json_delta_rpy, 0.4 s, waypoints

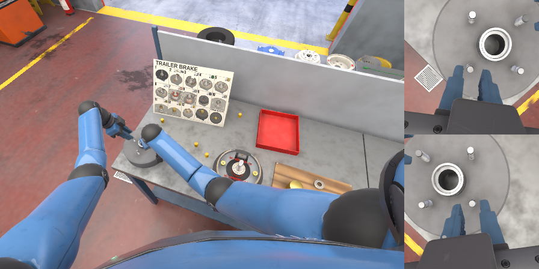R 579 137 107, 39 16 -90, 40 -92 1, 24. L 645 250 108, 4 -36 -93, -99 -13 0, 24. Base. Camera 99 -12 879, 53 -9 -84, -17 -99 0

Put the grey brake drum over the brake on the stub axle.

{"right": {"position": {"x": 13.5, "y": 5.6, "z": -40.8}, "rotation": {"roll": 0.0, "pitch": 0.5, "yaw": 0.0}}, "left": {"position": {"x": 1.6, "y": -12.8, "z": -43.8}, "rotation": {"roll": -0.1, "pitch": -0.4, "yaw": -0.3}}, "base": {"forward": 0.1, "left": -0.2, "turn_left": 0.0}}
